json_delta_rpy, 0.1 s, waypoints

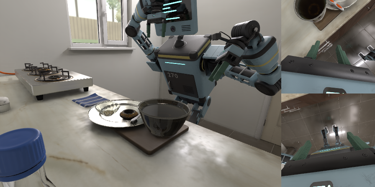R 364 -28 363, 0 0 -100, 0 -100 0, 110. L 505 415 184, 49 -23 -84, -75 -59 -28, 50. Camera 1132 652 299, -66 -69 -29, -73 69 2

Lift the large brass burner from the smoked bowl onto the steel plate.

{"right": {"position": {"x": 0.4, "y": 0.0, "z": -0.1}}, "left": {"position": {"x": 64.0, "y": -19.7, "z": -9.6}, "rotation": {"roll": 3.9, "pitch": 5.4, "yaw": 0.7}, "grip": 0.02}}
